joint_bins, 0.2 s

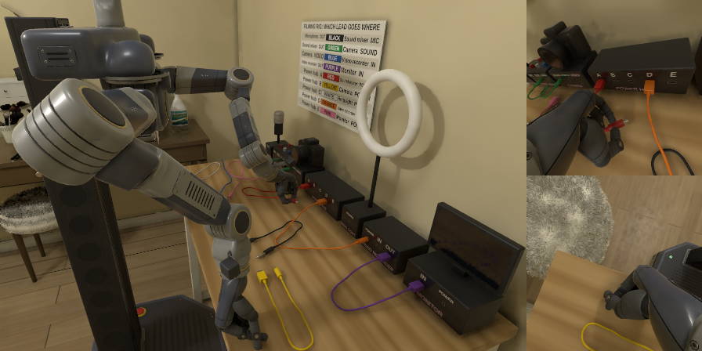R joints 97 94 -141 114 -133 51 51, 252 -495 25, 61 -35 -71, -77 -3 -64, 0, tips 30 55 118, 19 39 120, 6 45 63, -10 43 56, -22 42 51. L joints -5 81 -122 81 -134 77 -27, 496 -35 28, 19 -22 -96, -75 -66 0, 1, tips 18 -34 106, 19 -56 108, 7 -45 63, -10 -42 56, -22 -42 51. Torso joints 580. Base. Camera 131 -900 567, 27 87 -43, 96 -29 0

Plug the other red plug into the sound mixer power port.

128 128 128 128 128 128 128 0 128 128 128 128 128 128 128 128 128 128 128 128 128 128 128 129 131 131 132 134 137 132 1 128 128 128 128 128 128 128 128 128 128 128 128 128 128 128 128 128 128 128
